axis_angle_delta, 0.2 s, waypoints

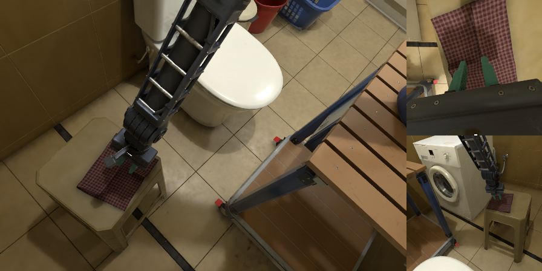R 632 521 555, 4 29 -96, 96 24 12, 28. Camera 426 635 1330, 14 -41 -90, -71 -68 20

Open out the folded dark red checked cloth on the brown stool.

position: 1.5 1.9 0.3; rotation: 0.47 0.87 0.16 9.2; gripper: 2.8
